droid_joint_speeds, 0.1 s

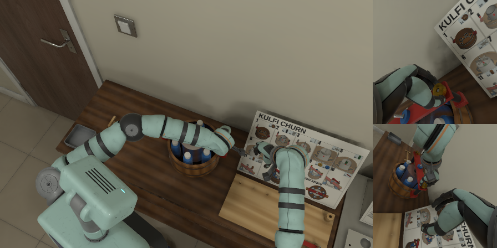R joints 88 71 -55 82 139 -88 -4, 573 -244 292, 0 0 -100, 47 88 0, 42, tips 12 12 104, 17 66 105, 4 67 105. L joints 124 10 -106 57 118 -91 127, 593 -82 205, 0 0 -100, -89 -46 0, 22, tips 12 -21 104, 18 -57 105, 3 -56 104. Torso joints 215. Base. Camera 64 -359 1352, 38 33 -86, 61 -79 -4

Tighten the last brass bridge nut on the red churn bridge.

[0.00, 0.00, 0.00, 0.00, 0.00, 0.00, 0.00, 0.48, 0.000, 0.000, 0.000, 0.000, 0.000, 0.000, 0.000, 0.000, 0.000, 0.00, 0.00, 0.00, 0.00, 0.00, 0.00, 0.00, 0.92, 0.006, -0.021, -0.006, -0.003, 0.024, -0.012, 0.008, 0.021, -0.008, 0.000, 0.000, 0.000, 0.00]
